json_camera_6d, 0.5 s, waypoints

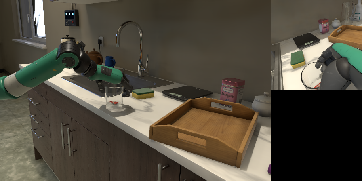R -91 -1 959, 2 56 83, 100 4 -5, 69, tips 21 14 153, 29 103 155, 6 102 155. Camera 505, 2 -96 -27
{"arm": {"position": [-0.091, -0.001, 0.959], "rotation": [0.060, -0.827, 0.558, 0.998, 0.037, -0.053], "gripper": 0.069, "thumb": [0.021, 0.014, 0.153], "index": [0.029, 0.103, 0.155], "middle": [0.006, 0.102, 0.155]}}

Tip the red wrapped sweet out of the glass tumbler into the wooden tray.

{"arm": {"position": [-0.090, -0.053, 0.945], "rotation": [0.062, -0.827, 0.558, 0.998, 0.039, -0.053], "gripper": 0.052, "thumb": [0.024, 0.050, 0.147], "index": [0.029, 0.079, 0.151], "middle": [0.006, 0.089, 0.152]}}
